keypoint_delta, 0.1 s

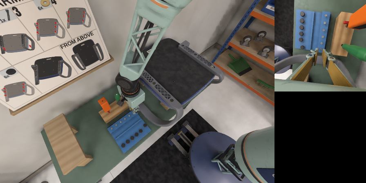R -29 745 304, 2 100 -1, -62 2 78, 20. Base. Camera 841, -1 87 50, 100 1 0

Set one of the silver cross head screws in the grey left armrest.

R499521500495501500495499500 B500500500
